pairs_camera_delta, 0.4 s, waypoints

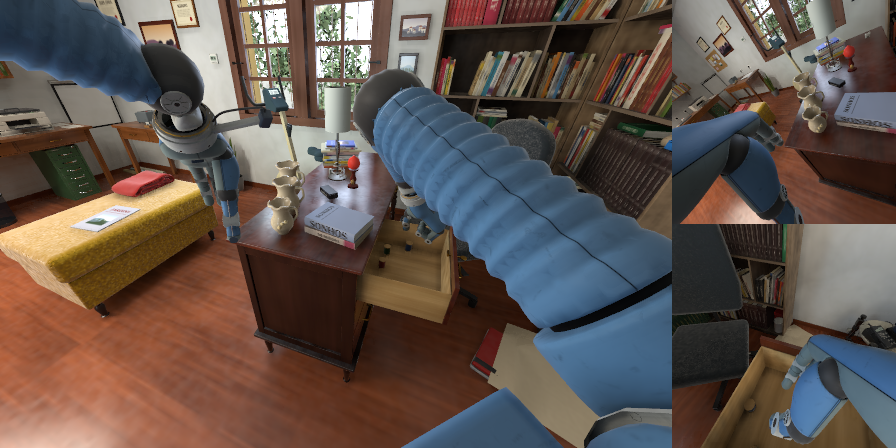R 327 27 1005, -12 51 85, 91 39 -10, 32, tips 27 33 198, 28 113 199, 11 70 118, -19 65 105. L -251 -28 595, 0 85 53, 39 49 -78, 154, tips 26 17 196, 37 -167 198, 7 -168 200, -22 -169 194. Camera 732, 0 -85 -53

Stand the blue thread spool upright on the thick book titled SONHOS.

R: position x=+5 y=+34 z=+72 rotation rx=+0.4 ry=+3.5 rz=-4.1 grip=+3 thumb thumb_x=+0 thumb_y=-1 thumb_z=+1 index index_x=-1 index_y=+4 index_z=+0 middle middle_x=+0 middle_y=+0 middle_z=+2 ring ring_x=+0 ring_y=+0 ring_z=+2 | L: position x=+0 y=+0 z=+0 rotation rx=+0.0 ry=+0.1 rz=-0.1
